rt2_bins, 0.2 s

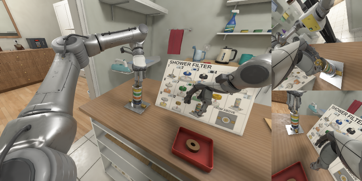R 581 67 1004, -16 20 -97, 76 64 1, 68, tips 12 9 134, 26 92 136, 7 93 136, -11 43 71. L 579 363 1043, 0 -1 -100, 71 71 0, 22, tips 15 -30 133, 26 -69 135, 7 -69 135, -11 -46 60. Head 35 28. Camera 130 54 1284, 72 51 -47, 58 -81 0

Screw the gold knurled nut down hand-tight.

0 128 128 128 128 128 128 89 128 128 128 128 128 128 128 128 128 128 128 128 128 128 128 128 128 128 233 127 146 135 130 118 132 128 117 132 128 128 128 128 128
